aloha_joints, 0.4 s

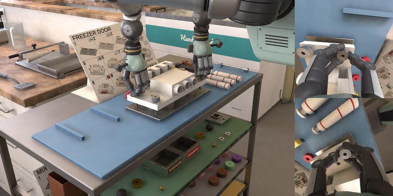R joints 106 31 -123 117 -62 1 19, 449 -152 92, 1 0 -100, -90 44 -1, 16, tips 0 -14 144, 23 5 143, 0 20 148, -23 5 143. L joints 98 27 -113 95 -69 5 -22, 544 139 93, 1 0 -100, 100 1 1, 16, tips 0 15 144, 23 -7 144, 0 -19 148, -23 -7 144. Torso joints 851. Base. Camera -230 931 566, 61 -67 -42, -75 -66 -4
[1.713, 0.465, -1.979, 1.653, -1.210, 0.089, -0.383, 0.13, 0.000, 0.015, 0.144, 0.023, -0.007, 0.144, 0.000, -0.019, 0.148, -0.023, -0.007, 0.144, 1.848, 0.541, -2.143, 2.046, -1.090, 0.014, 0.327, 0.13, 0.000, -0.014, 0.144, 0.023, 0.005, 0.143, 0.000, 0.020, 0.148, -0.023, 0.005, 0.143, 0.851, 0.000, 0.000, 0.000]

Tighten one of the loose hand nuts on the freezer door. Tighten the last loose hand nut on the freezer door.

[1.723, 0.461, -2.004, 1.668, -1.190, 0.094, -0.559, 0.01, 0.000, 0.002, 0.139, 0.023, -0.008, 0.144, 0.000, -0.006, 0.144, -0.023, -0.008, 0.144, 1.826, 0.547, -2.124, 2.043, -1.103, 0.009, 0.517, 0.01, 0.000, 0.001, 0.137, 0.023, 0.005, 0.144, 0.000, 0.004, 0.143, -0.023, 0.006, 0.144, 0.850, 0.000, 0.000, 0.000]
